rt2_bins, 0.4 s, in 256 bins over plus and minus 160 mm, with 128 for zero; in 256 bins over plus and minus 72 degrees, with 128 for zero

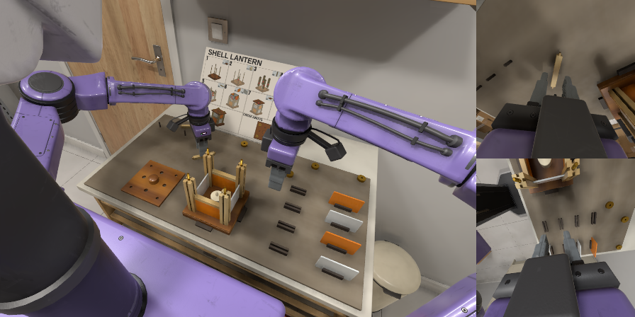R 395 -94 221, 0 1 -100, 100 0 0, 32. L 557 205 51, 0 0 -100, -71 -70 0, 32. Base. Camera 39 -136 626, 65 26 -71, 40 -92 3

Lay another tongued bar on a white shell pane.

0 153 55 126 128 128 128 169 128 128 128 128 128 128 168 128 128 128
